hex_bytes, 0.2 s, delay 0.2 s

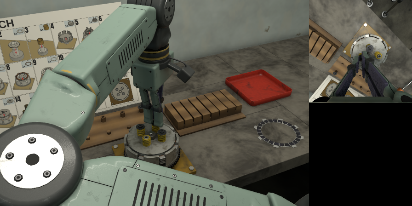R -9 423 560, 1 100 0, -48 1 -88, 6. Base. Camera 538, -1 57 82, 100 3 0

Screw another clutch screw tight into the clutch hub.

8018017D9800800800D29800800800
